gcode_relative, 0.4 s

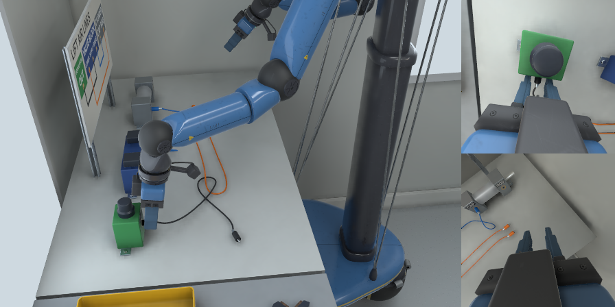R 352 -207 186, 58 -21 -79, -34 -94 0, 30. L 515 508 56, 17 2 -99, 13 -99 0, 30. Base. Camera 279 1313 810, 5 -82 -58, -100 -4 -3

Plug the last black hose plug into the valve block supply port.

T2 G91 G1 X-44.3 Y0.6 Z33.6 A0.1 B0.0 C18.7 S29.5
